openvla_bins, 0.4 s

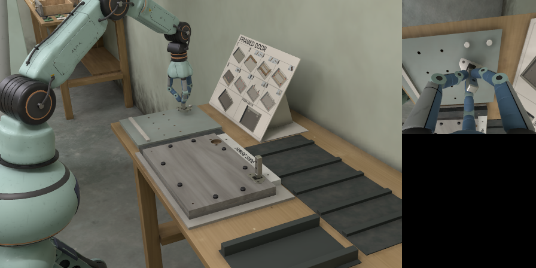R -70 -132 1837, 5 91 41, 98 4 -21, 10, tips 0 -10 145, 12 6 146, -13 8 145. Base. Camera 699, -5 -91 -41

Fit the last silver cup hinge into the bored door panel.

136 121 99 126 90 111 0 128 129 128 126 127 127 129 127 128 128 128 128
